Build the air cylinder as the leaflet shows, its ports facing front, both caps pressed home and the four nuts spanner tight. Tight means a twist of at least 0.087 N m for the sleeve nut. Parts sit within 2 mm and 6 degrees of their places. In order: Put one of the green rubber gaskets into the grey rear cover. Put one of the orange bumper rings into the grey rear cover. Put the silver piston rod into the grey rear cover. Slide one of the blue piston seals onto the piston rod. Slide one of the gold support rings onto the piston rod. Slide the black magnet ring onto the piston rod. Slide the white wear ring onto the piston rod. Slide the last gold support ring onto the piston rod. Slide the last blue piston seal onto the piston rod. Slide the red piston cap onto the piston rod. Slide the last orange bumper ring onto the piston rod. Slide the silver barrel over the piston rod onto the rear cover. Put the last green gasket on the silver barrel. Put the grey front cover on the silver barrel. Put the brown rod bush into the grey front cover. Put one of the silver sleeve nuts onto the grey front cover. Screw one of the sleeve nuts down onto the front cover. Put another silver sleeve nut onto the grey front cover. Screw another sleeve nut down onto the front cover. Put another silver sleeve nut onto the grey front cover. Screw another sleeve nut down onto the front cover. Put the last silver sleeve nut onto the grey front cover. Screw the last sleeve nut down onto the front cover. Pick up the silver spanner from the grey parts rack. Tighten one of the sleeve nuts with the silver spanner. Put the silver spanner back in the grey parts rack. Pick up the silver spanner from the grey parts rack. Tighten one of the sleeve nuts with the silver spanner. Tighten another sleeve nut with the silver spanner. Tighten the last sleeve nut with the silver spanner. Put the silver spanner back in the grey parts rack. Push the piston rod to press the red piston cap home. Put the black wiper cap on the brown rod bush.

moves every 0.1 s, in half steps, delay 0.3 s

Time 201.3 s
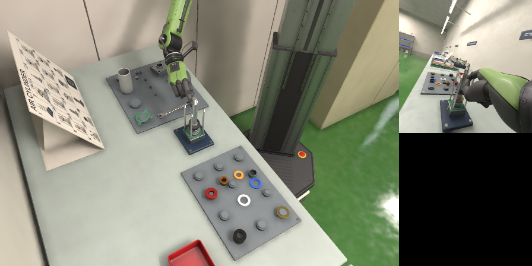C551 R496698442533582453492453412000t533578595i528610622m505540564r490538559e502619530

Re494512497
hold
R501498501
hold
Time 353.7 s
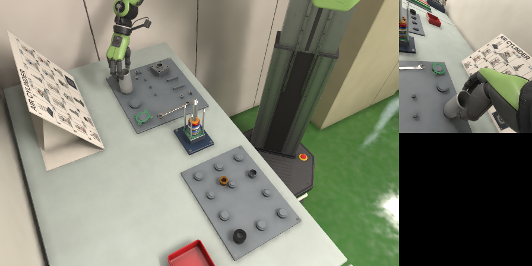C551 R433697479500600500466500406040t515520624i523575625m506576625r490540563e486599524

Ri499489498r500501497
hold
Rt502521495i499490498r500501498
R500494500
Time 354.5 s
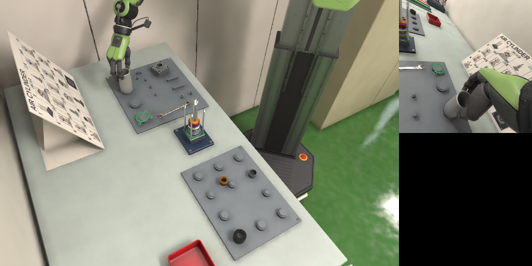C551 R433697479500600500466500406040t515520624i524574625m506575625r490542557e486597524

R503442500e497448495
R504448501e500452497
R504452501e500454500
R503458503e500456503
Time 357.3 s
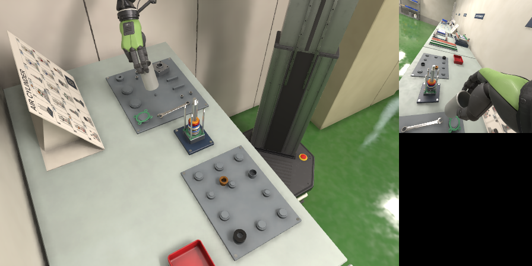C551 R462663446522597493504492400040t515520624i524574625m506575625r490542556e482567511

R552466458496480499500
R553466459497480500500
R555468460497480500500
R556466459497480503500
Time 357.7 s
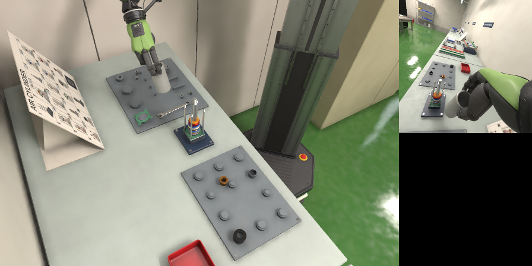C551 R473656437526596494517489402040t516520624i524574625m506575625r490543556e481562505

R557470460497480506500
R562474464499478510500
R562482470499478513500
R557490473498480517500
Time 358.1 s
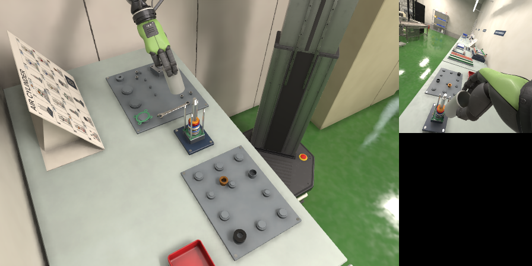C551 R484649428525597496532488406040t516520624i524574625m506575625r490543556e481555499

R547502480500484521500
R538514491501488523500
R527520500501492520500
R513520504499496516500
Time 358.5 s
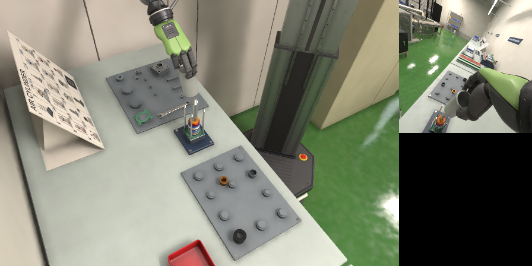C551 R494647423517599499545491411040t516520624i524574625m506575625r490543556e482550492

R504514504499498510500
hold
hold
Rt500521494
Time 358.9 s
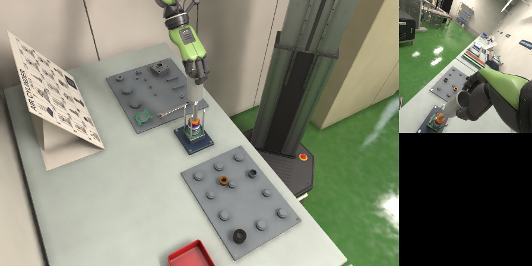C551 R500651422501600500551499414040t517520624i524574625m506575625r490543556e484546486

hold
hold
hold
R501506501e500506497
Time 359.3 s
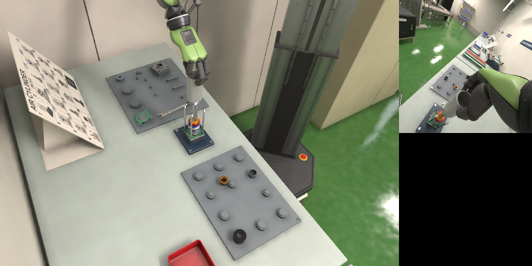C551 R500651422501600500552499414039t516520624i524574625m506575625r490543556e484546486

R501520501e500520497
R501536499e500534497
R500550497e500544497
R500558497e501548496
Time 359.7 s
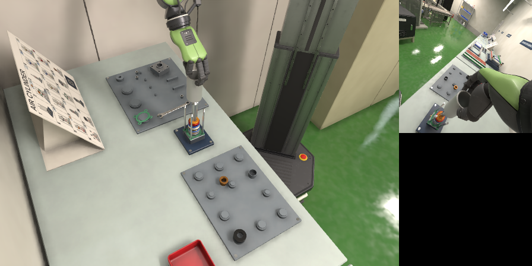C551 R500652422501600500552499414039t515520624i524574625m506575625r490543556e484548486

R501556499500500500500e500546497
R501550496e500544497
R501550496e501544499
R501550496e500546500
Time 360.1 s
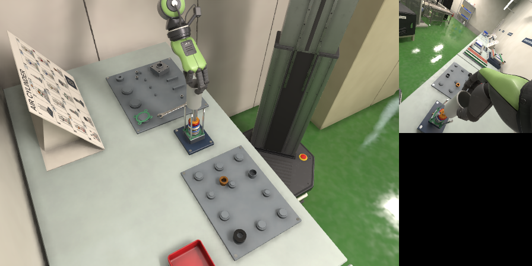C551 R500661422500600500551500414039t515520624i524574625m506575625r490543556e484556486

R501550496e500546500
R501544496e500544500
R501532496e500538500
R501516496e500520500
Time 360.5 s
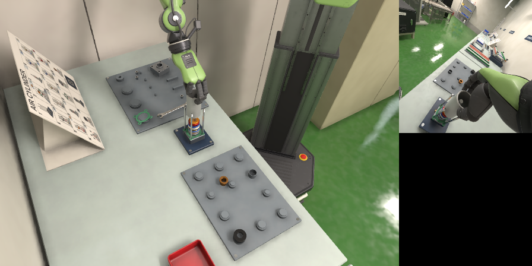C551 R500673423499600500551501414039t515520624i524574625m506575625r490543556e484568486

hold
hold
hold
hold
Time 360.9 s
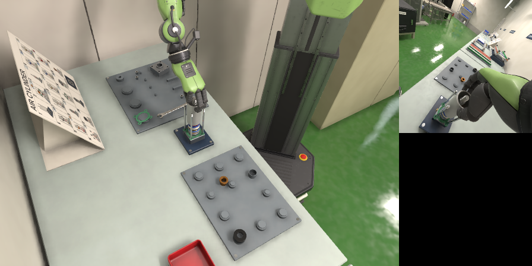C551 R500678422500600500552500414039t515520624i524574625m506575625r490543556e484573486

hold
R500502503
hold
R501500501
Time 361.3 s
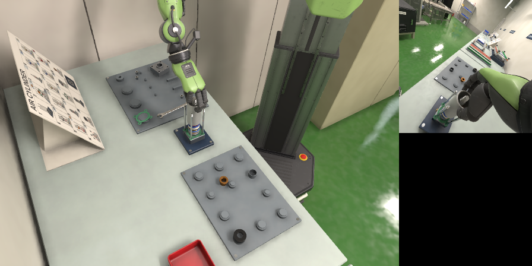C551 R500678422500600500552500414039t515520624i524574625m506575625r490543556e484573486

hold
Rt502521495
hold
R500504500
R500512500e500512497
R500514500e500514497
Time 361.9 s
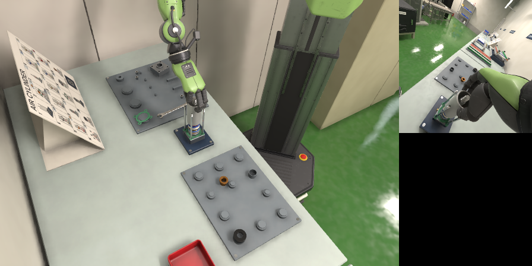C551 R500678422500600500552500414039t516520624i524574625m506575625r490543556e484574486

hold
hold
hold
hold
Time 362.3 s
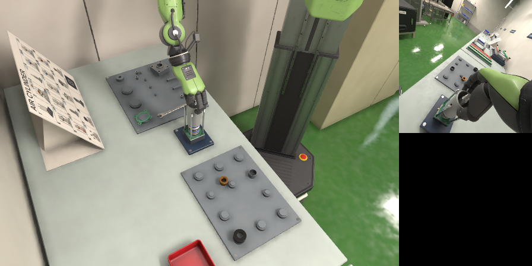C551 R500681422500600500552500414039t516520624i524574625m506575625r490543556e484575486

hold
R503500500
hold
hold
hold
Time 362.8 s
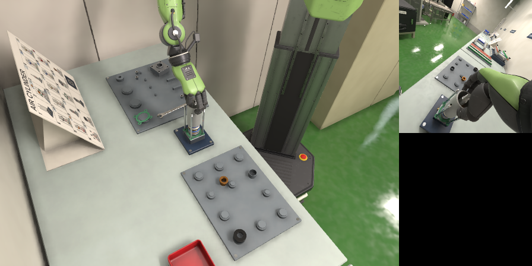C551 R500681422500600500552500414039t516520624i524574625m506575625r490543556e484576486

R500502500
R500512500e501512496
R501518499e501518496
R501516499e501516496
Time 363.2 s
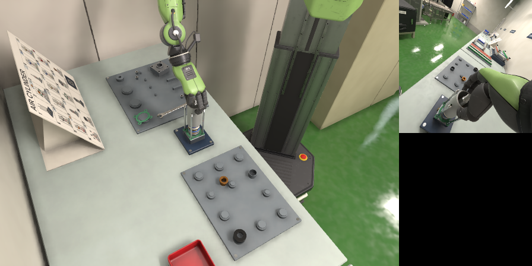C551 R500681422500600500552500414039t516520624i524574625m506575625r490543556e484576486

hold
hold
hold
R500502500
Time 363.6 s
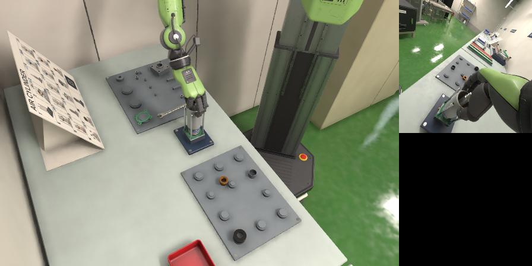C551 R500684422500600500552500414039t516520624i524574625m506575625r490543556e484579486

R500514500e501514499
R500528500e500528497
R500534500e500532497
R501524499e500524497
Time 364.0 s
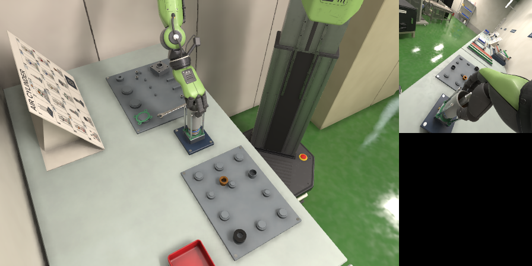C551 R500685422500600500552500414039t516520624i524574625m506575625r490543556e484580486

hold
hold
hold
hold
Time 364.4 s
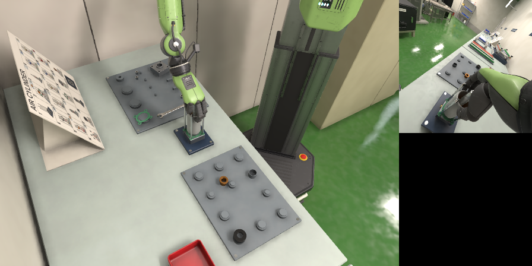C551 R500690422500600500552500414039t516520624i524574625m506575625r490543556e484585486

hold
R500502500t501512498i499494499m500494499
Rt500501500i500499500m500499500
Rt500499500i500501500m500501500
R500498500t500498500i500503500m500503500
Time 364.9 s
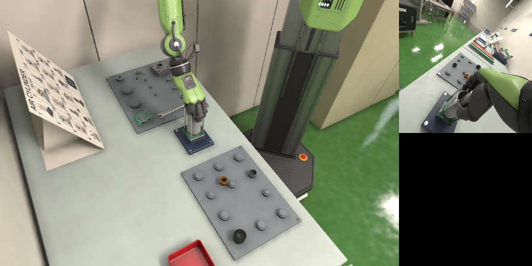C551 R500690422500600500552500414040t516520624i524574625m506575625r490543556e484585486

Rt500497500i500504500m500504500
Rt500496500i500504500m500504500r500499502
Rm500502500r500499505
Rr500499505
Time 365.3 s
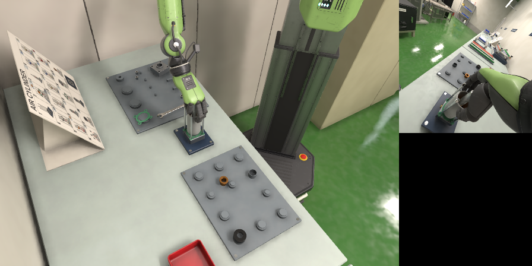C551 R500690422500600500552500414045t516517624i524577625m506577625r490543556e484585486

Rr500499505
Rr500499505
Rr500499504
hold
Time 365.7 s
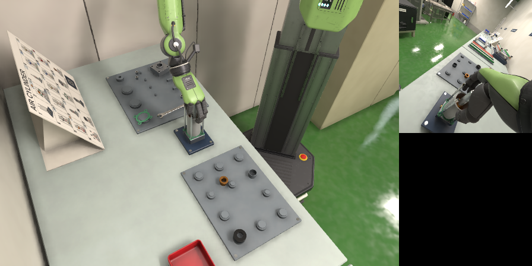C551 R500690422500600500552500414051t516514624i524580625m506580626r490542561e484585486

Rr500499501
hold
hold
hold
R499500501
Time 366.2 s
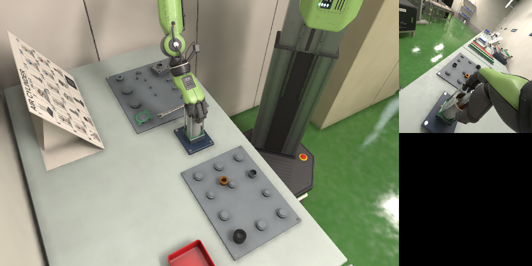C551 R500690422500600500552500414051t516514624i524580625m506580626r490540566e484585486

hold
Rt499500500
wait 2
R501494501e501490496
R501486501e501482496
R500482500e500482497
R500490500500500500500
hold
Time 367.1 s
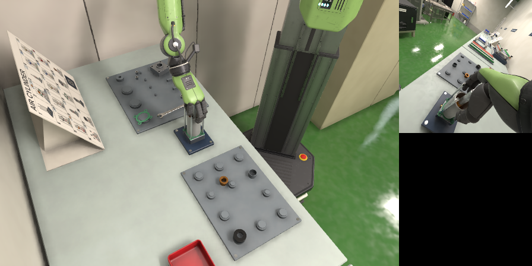C551 R500689422500600500552500414051t515514624i524580625m506580626r490540566e484583486

hold
hold
hold
R503498500
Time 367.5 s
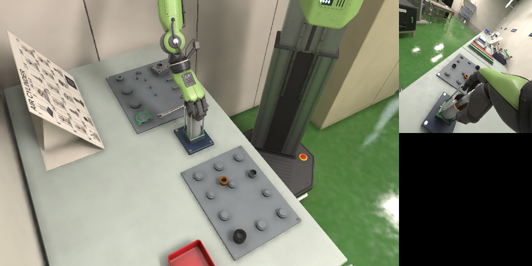C551 R500687422500600500552500414051t515514624i524580625m506580626r490540566e484582486

R503488500e501486499
R500472500e501472499
R500460500e500460500
R501462501e500462500
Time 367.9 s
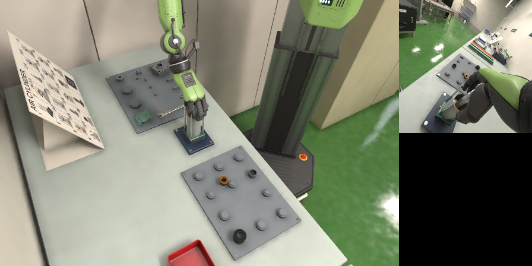C551 R500687422500600500552500414051t515514624i524580625m506580626r490540566e484582486

R501474501e500474500
hold
hold
hold
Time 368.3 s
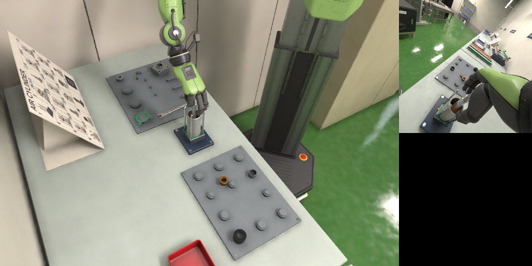C551 R500679422500600500552500414051t515514624i524580625m506580626r490540566e484574486

hold
hold
R493490496498498496500t500499500i500501500m500501500
R484480491495498493500t500498500i500502500m500502500
R468472490494498489500
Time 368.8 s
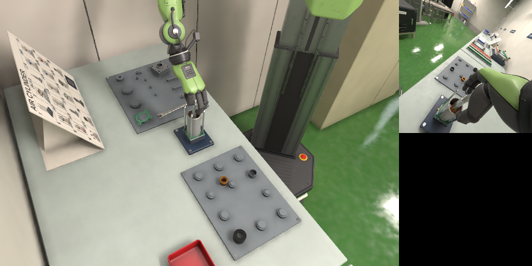C551 R500679422500600500552500414051t515514624i524580625m506580626r490540566e484574486

R456466495495498485500
R442466505496498483500
R437470513498498485500t500498500i500501500m500501500
R433474521498500487500
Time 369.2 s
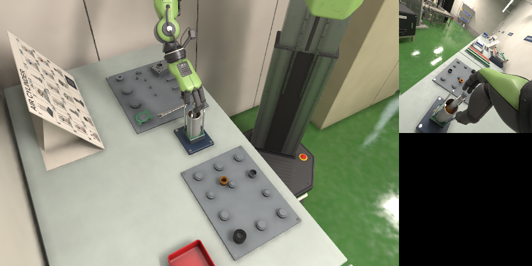C551 R497676421505600498552496415054t515512624i524581625m506582625r490540566e483575488

R433478526499500489500i500502500m500502500
R435480530502500491500
R437480535503500494500t500499500
R438480536503500494500m500501500
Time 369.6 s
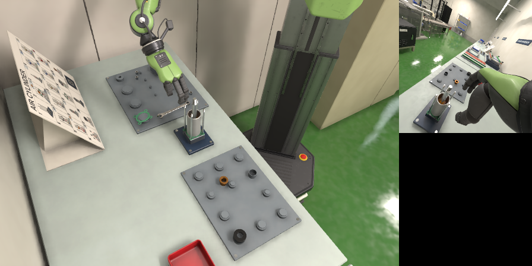C551 R482669424517598495552487416057t515511624i524582625m506583625r490540566e482578494

R440480537t500498500i500502500m500501500
R440478537503502497500
R441478539503502500500m500502500
R448478537503502500500m500501500
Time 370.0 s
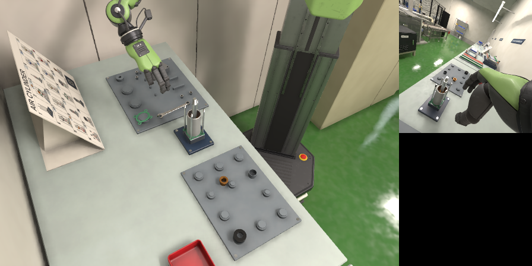C551 R469664431522598496551485416059t514510624i524584625m507584625r490540566e482581496

R454478534503502500500t501498500i500501500m500502500
R463482526503502503500m500501500
R475488518t500499500
R488494511
